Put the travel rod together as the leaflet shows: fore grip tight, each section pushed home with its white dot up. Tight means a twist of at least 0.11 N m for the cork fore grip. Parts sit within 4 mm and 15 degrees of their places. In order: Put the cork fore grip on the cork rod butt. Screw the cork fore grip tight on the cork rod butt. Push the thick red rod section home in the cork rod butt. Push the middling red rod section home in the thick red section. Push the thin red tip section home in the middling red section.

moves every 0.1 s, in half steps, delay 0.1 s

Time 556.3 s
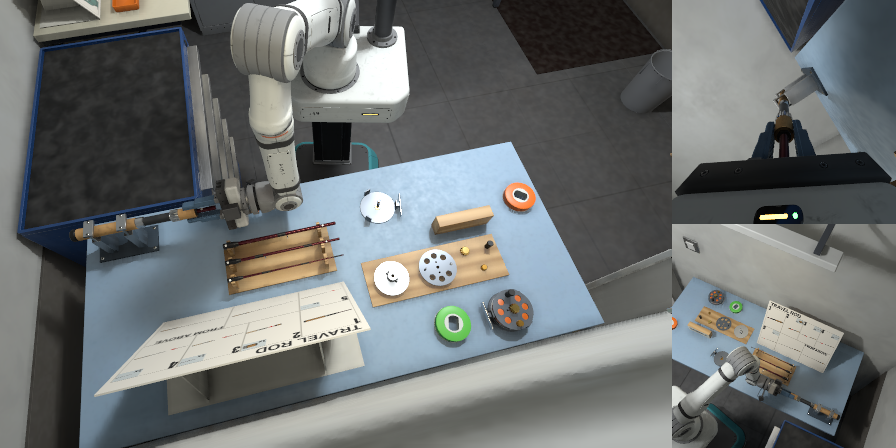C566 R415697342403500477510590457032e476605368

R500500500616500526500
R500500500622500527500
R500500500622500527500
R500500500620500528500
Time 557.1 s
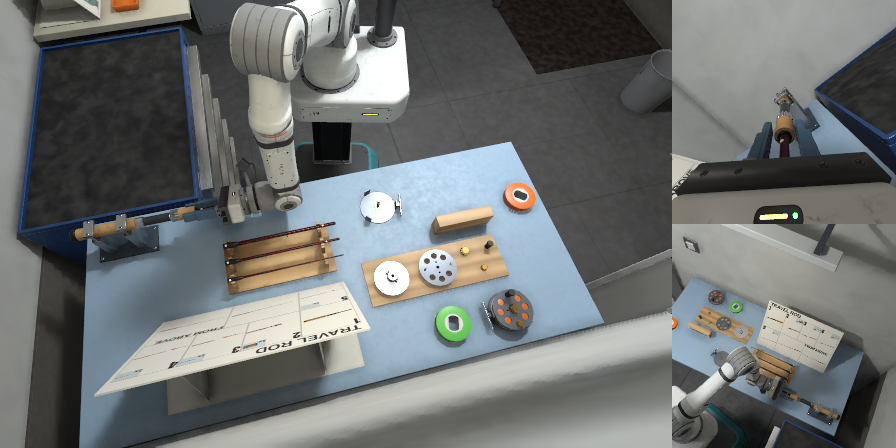C566 R415697342403500477479537591032e476605368

R500498500620500526500
R498498501620500526500
R500500500620500528500
R500500500620500528500
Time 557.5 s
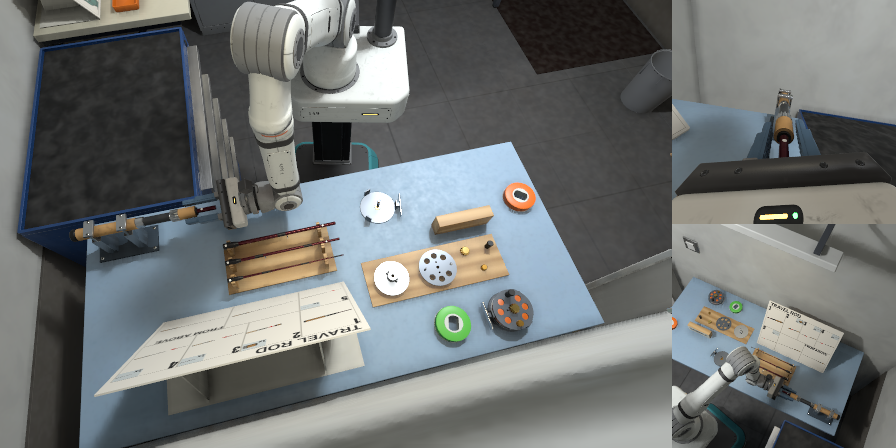C566 R415697342403500477479454586032e475604369

R500500500620500528500
R500498500622500527500
R501500502622500527500
R500500500613502526500
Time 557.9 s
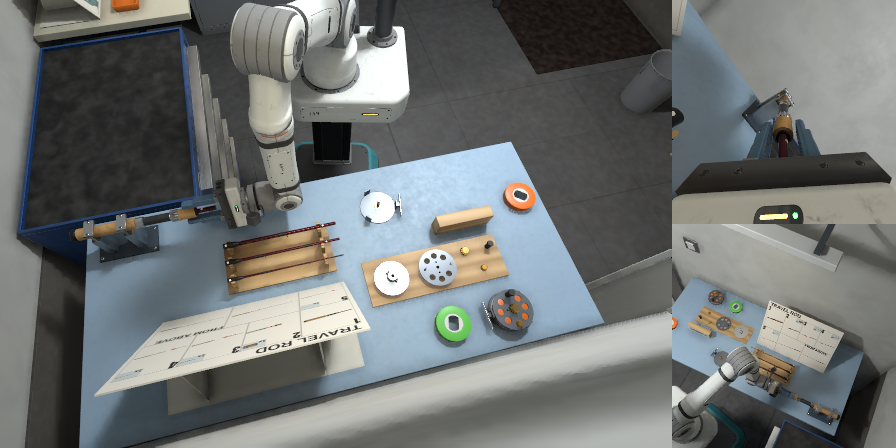C566 R415697342403500477495403522032e475604369

R500500500573500517500
R500500500532500507500
hold
hold
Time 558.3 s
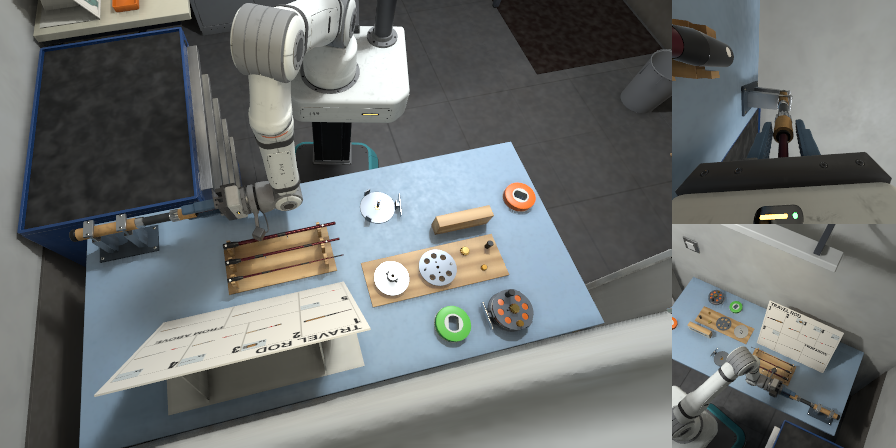C566 R415697342403500477505402479032e476605368

hold
R500500500486500498481
R500498500468500493500
R500500500434500485500
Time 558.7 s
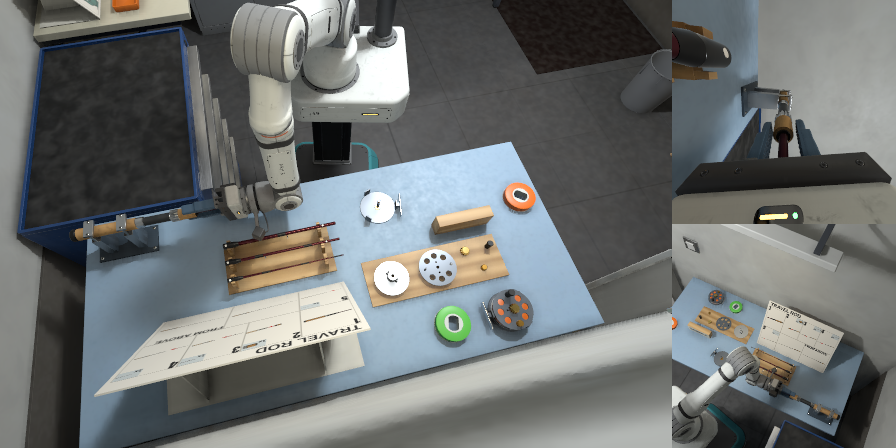C566 R415698342403500477502401488026e476605368

R500498500402500478500
R500498500385500475500
R500498500384498474500
R500498500381498473500
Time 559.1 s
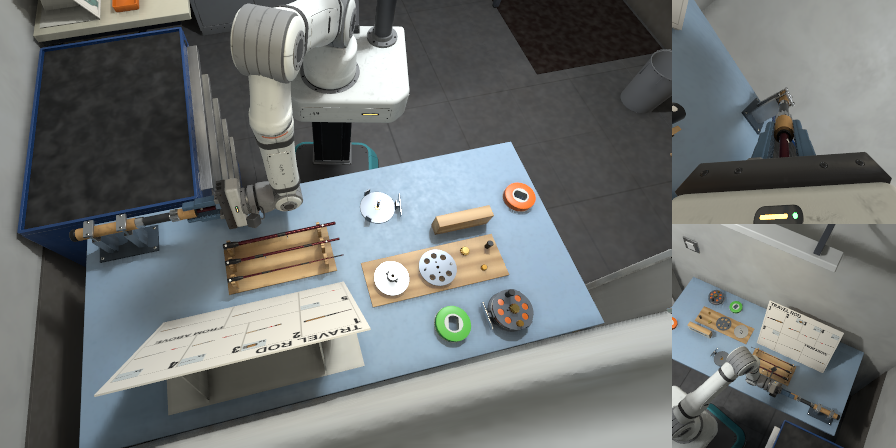C566 R415698342403500477487419556024e476605368

R500498500381500473500
R500496500381500473500
R500496500384498474500
R500496500382498475500
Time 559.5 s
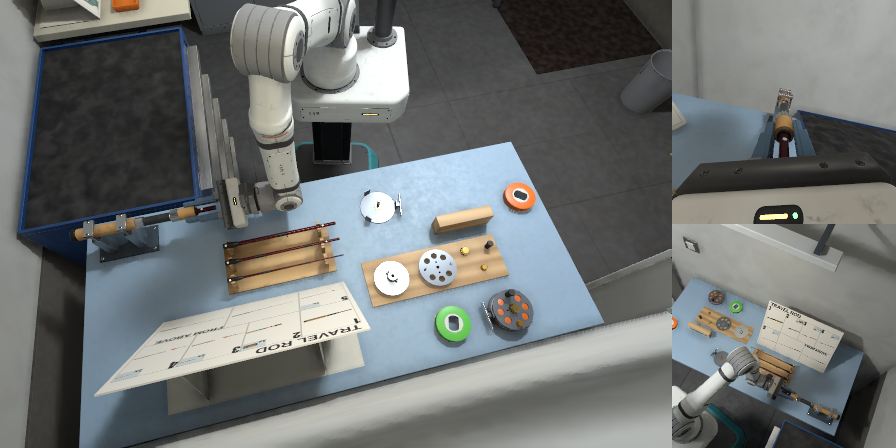C566 R415698342403500477478488597024e476605368

R500496500381500473500
R500496500381498473500
R500496500382498475500
R500496500382498475500
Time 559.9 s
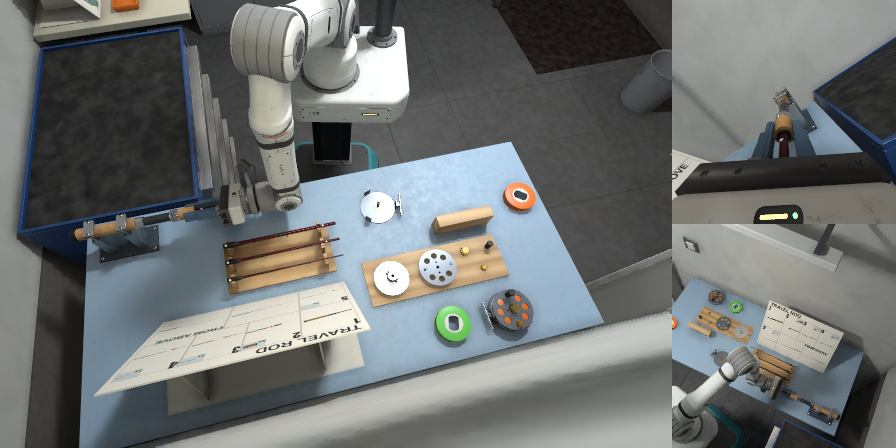C566 R415698342403500477483566573024e476605368

R500496500382498475500
R500496500382498475500
R500498500381498473500
R500498500381498473500
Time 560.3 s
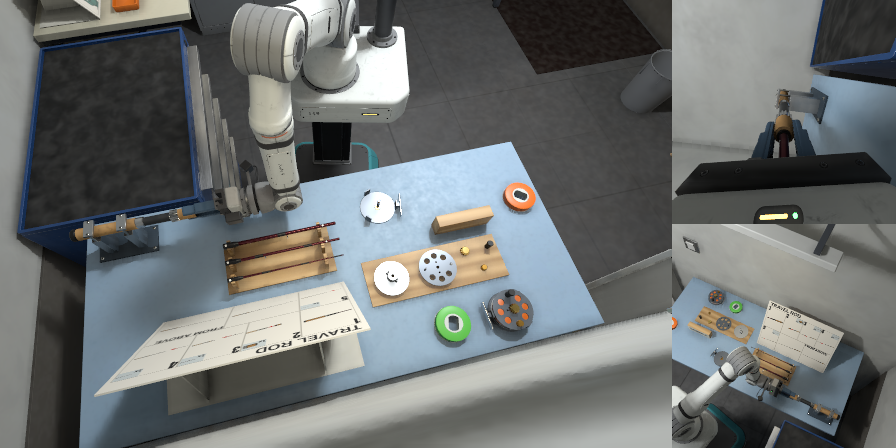C566 R415698342403500478500600502024e476605368

R500498500391498476500
R500498500428498484500
hold
R500498500494500499500
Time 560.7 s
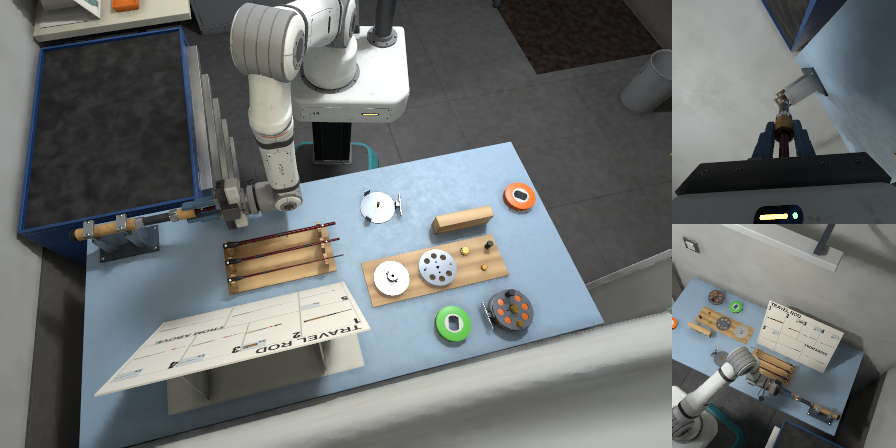C566 R415698342403500477512587452024e476605368

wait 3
R500498500501498502515
R500498500512498504508
R500498500551500513500
R498500501591500522500
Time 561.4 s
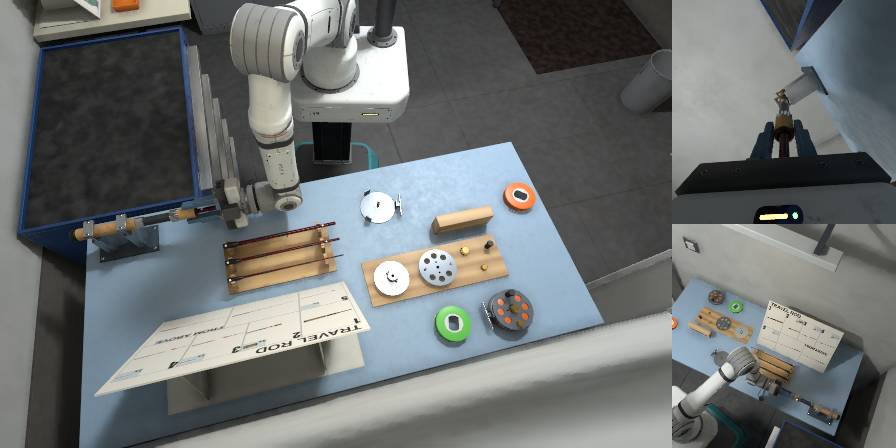C566 R415697342403500477510590457032e475605369

R500500500616500526500
R500500500620500526500
R501500502620502528500
R501500502620500528500
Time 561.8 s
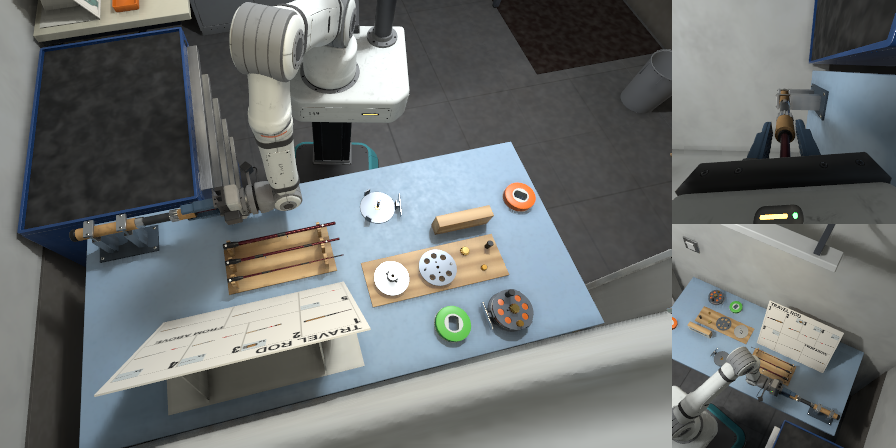C566 R415697342403501477493594532032e475604369

R500500500620500528500
R500498500622500527500
R498500501620502528500
R500500500620500528500
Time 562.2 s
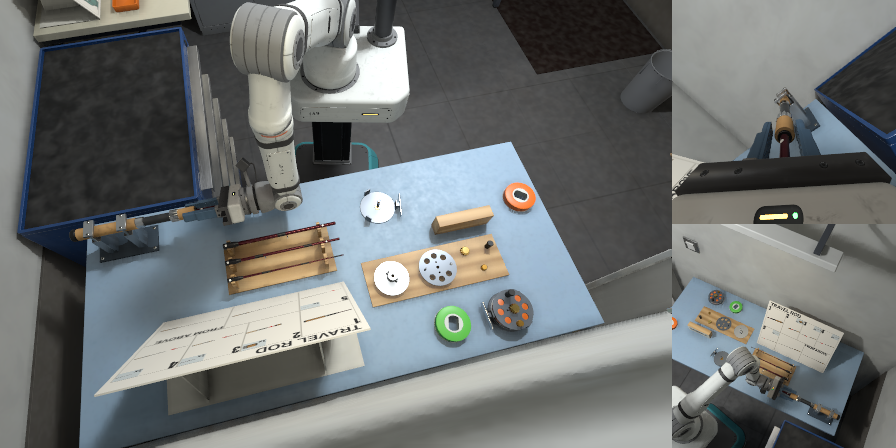C566 R415697342403500477479536591032e475605369

R500500500620500528500
R500498500622500527500
R500498500622502527500
R500500500620500528500
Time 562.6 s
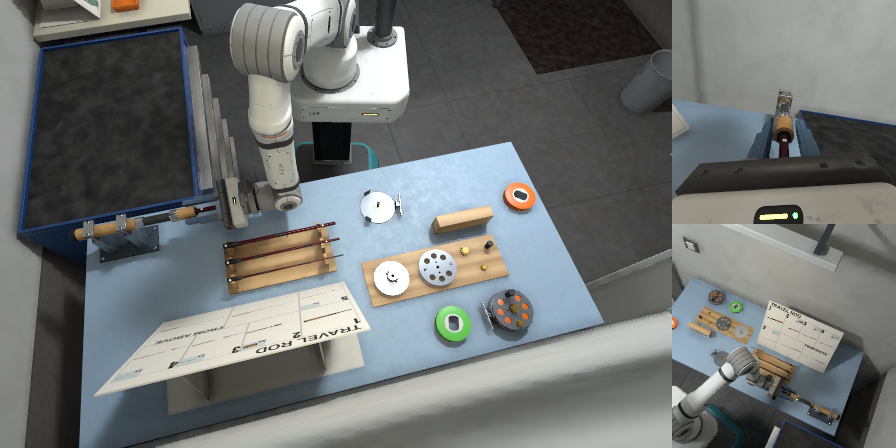C566 R415697342403500477480454586032e475604369

R500500500620500528500
R498500501622500527500
R500498500620502526500
R501500502612500524500
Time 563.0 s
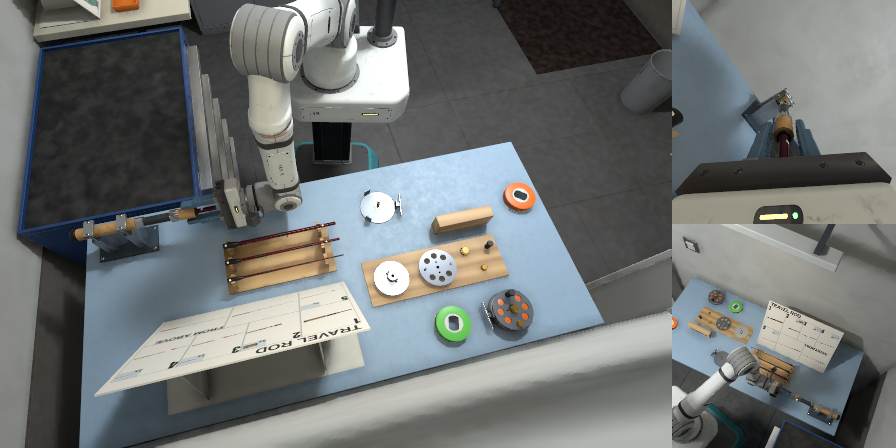C566 R414697342403500477495403522032e475604369

R500500500573500517500
R500500500532500507500
hold
hold
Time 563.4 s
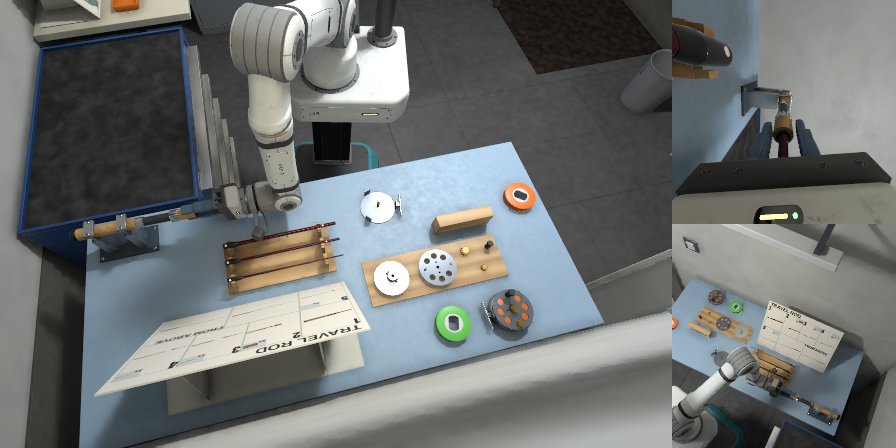C566 R415697342403500477504402479032e475604369

hold
hold
R500500500486500498481
R500500500468500493500
R498500501434500485500
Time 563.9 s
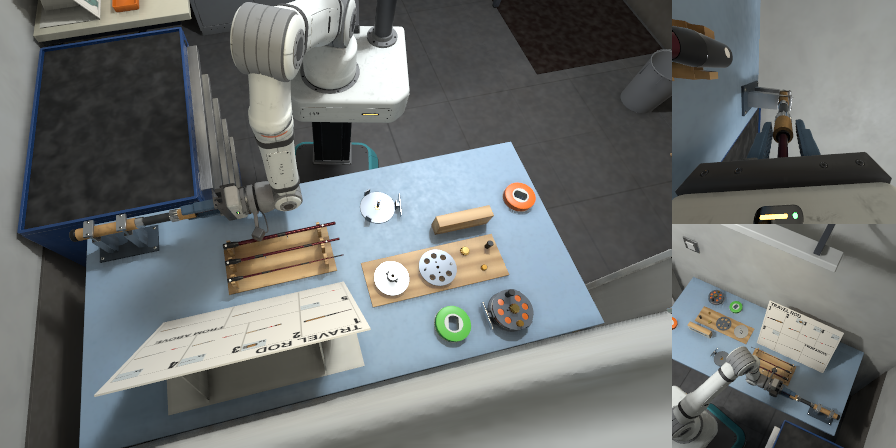C566 R415697342403500477503401485032e475605368

R498498501405500479500
R500498500387500474500
R500498500382500475500
R500498500381500473500
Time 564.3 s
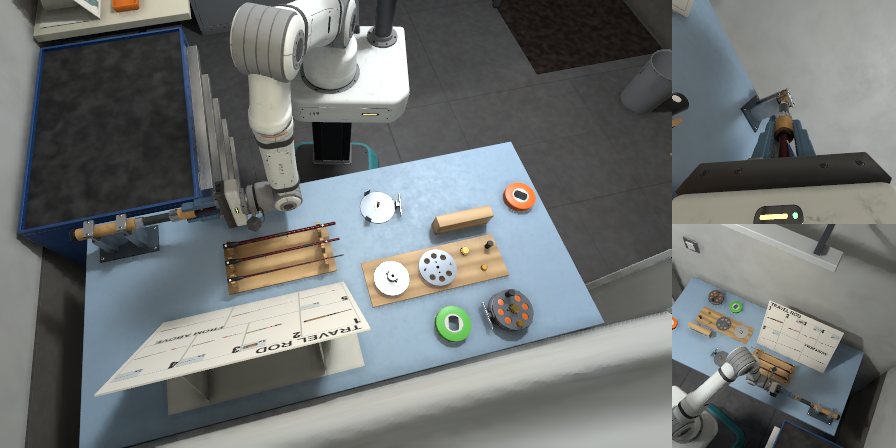C566 R415698342403501477488413548024e475605368

R500498500381500473500
R500498500382500475500
R500498500382498475500
R500498500382498475500
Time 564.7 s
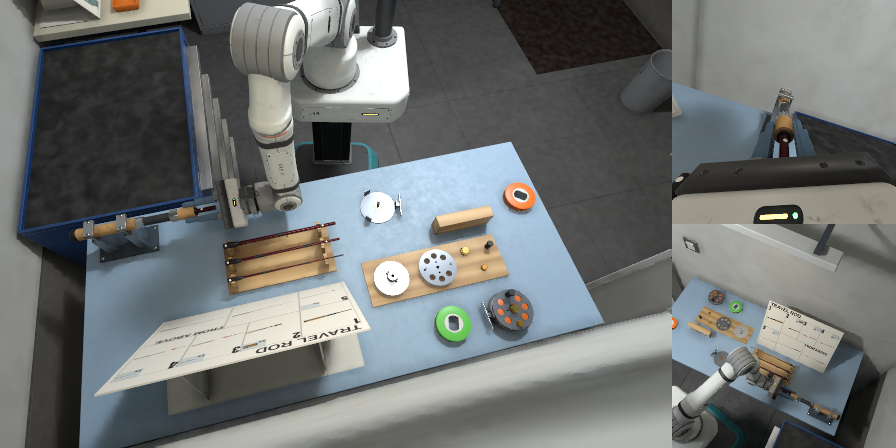C566 R415698342403500477478478595024e475605369

R500498500381500473500
R500498500381500473500
R500498500382498475500
R500498500382498475500
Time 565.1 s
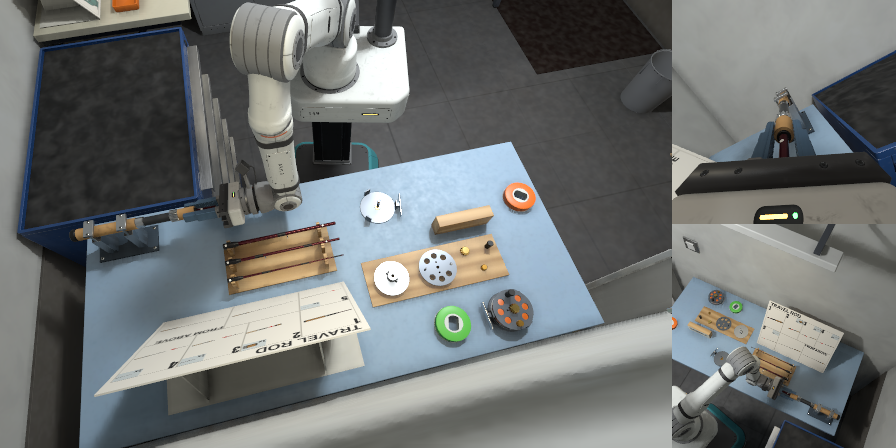C566 R414698342403500478482558579024e475605369

R500498500382500475500
R500498500382498475500
R500498500382498475500
R500498500381498473500
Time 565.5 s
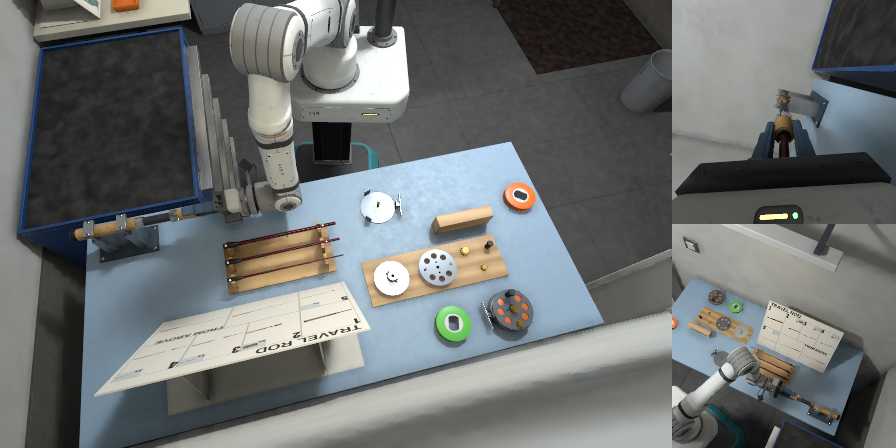C566 R414698342403500477497599512024e475605368

R500498500390498475500
R500498500428500484500
R500496500469500495500
hold
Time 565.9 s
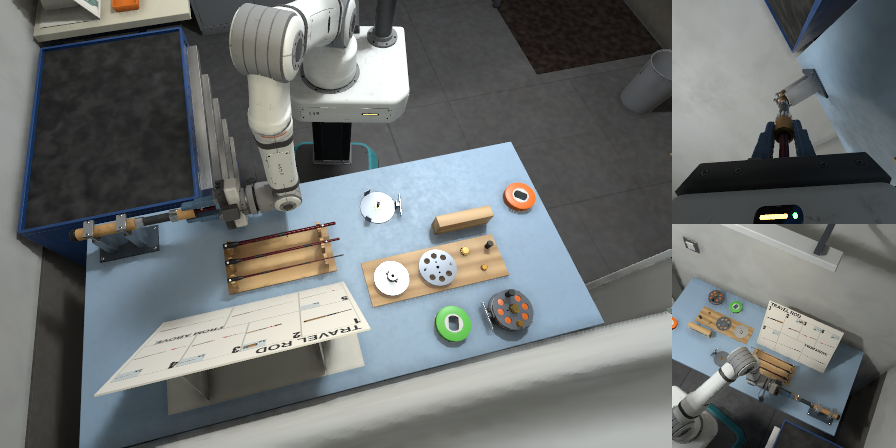C566 R414698342403500478511587452024e475605368

hold
R500496500503498500514
R500496500512500504508
R500496500551500513500
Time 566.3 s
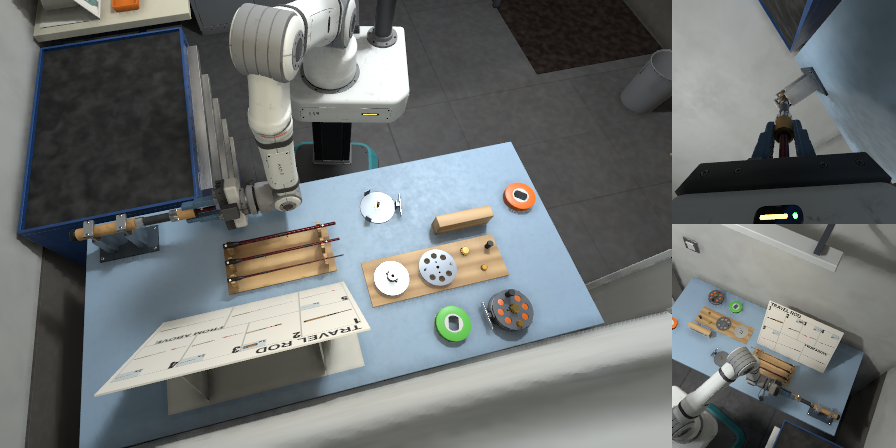C566 R414698342403501477512587453024e475604369

R500500500591500522500
R500502500616500526500
R500502500620500526500
R501500502622500527500
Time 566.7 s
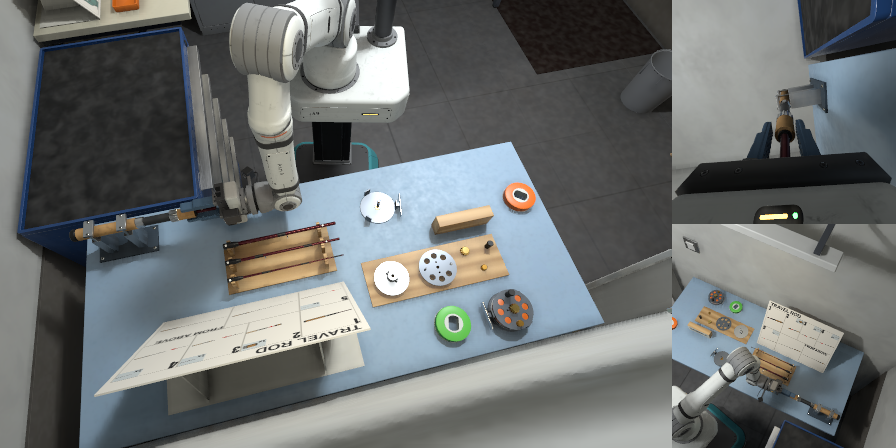C566 R414697342403500477497599512032e475605369

R501500502620500528500
R500500500620500528500
R500500500620500528500
R500498500622500527500
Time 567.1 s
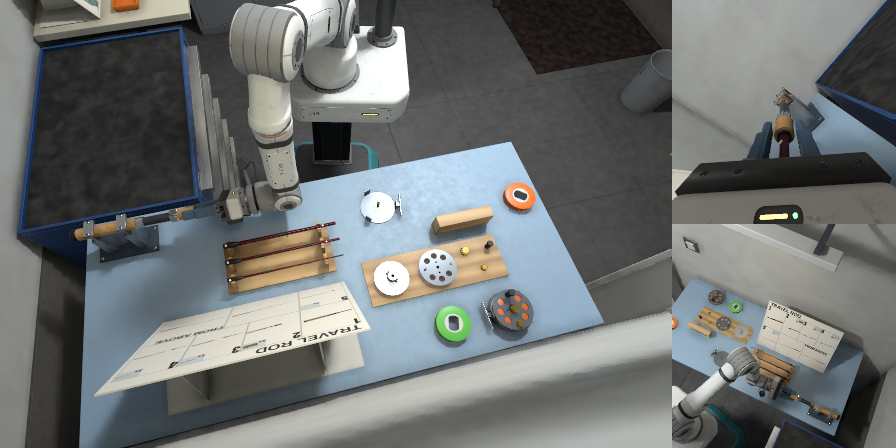C566 R414697342403500477481556581032e475605369

R498500501622502527500
R500500500620502528500
R500500500620500528500
R500498500619500527500
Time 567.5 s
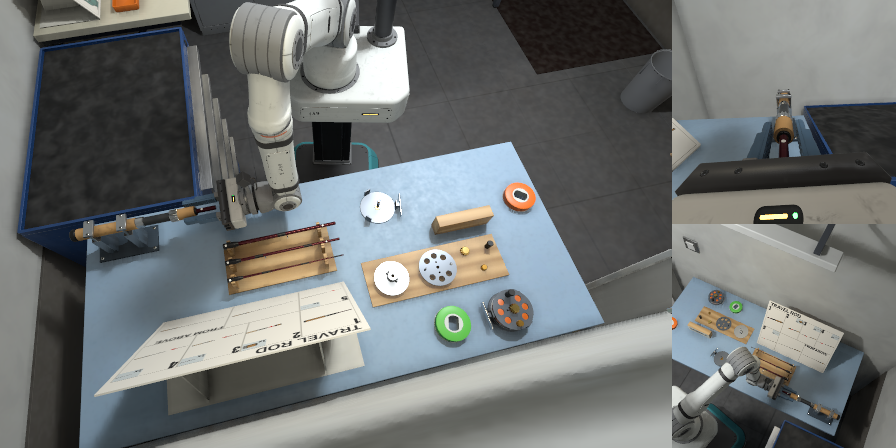C566 R414698342403500477478474594032e475605368

R500498500619500527500
R500500500622500527500
R500500500622500527500
R500500500622500527500
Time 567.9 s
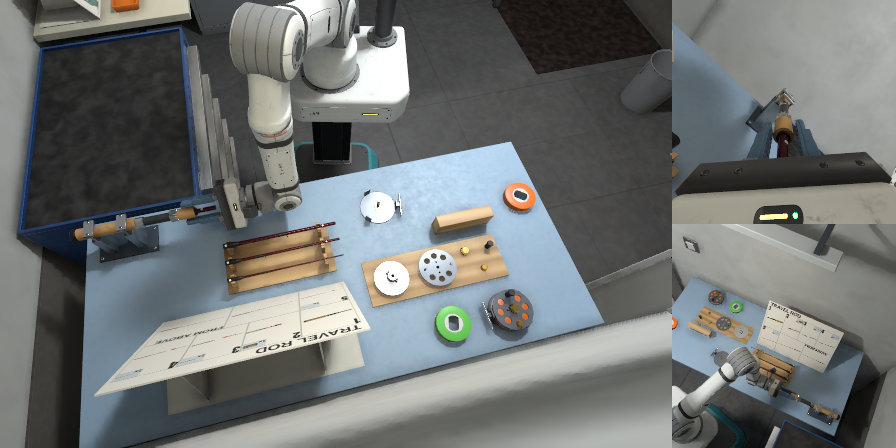C566 R414697342403500477490410542032e475605369

R501500502613500526500
R500500500573500517500
R500500500530500508500
hold
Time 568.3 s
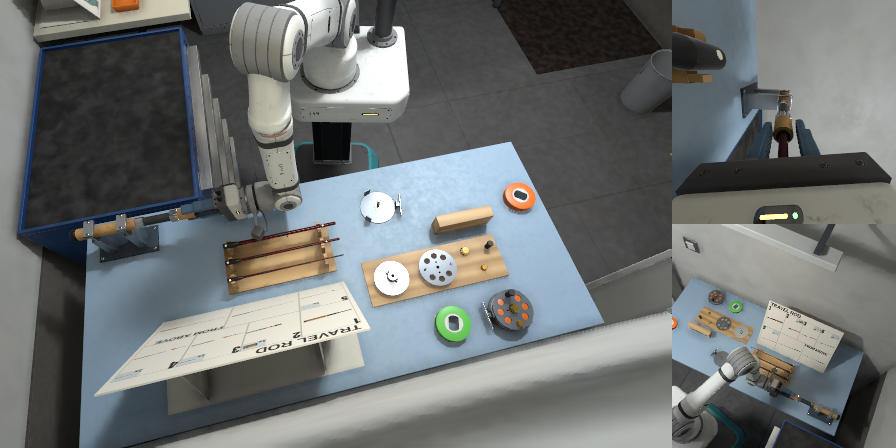C566 R414697342403500477505402480032e475605368

hold
hold
R500498500488500496481
R498498501468500493500
R498500501434500485500
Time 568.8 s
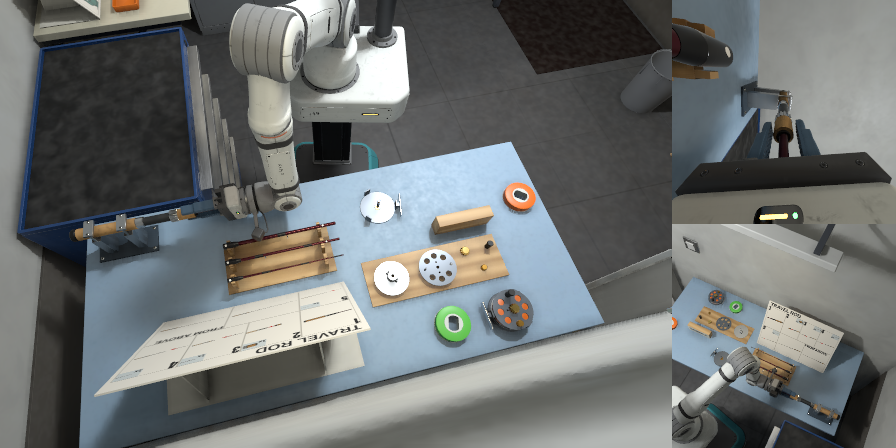C566 R414697342403500477504401485028e475605368

R500498500404500477500
R500498500387500474500
R500498500382500475500
R500498500381500473500
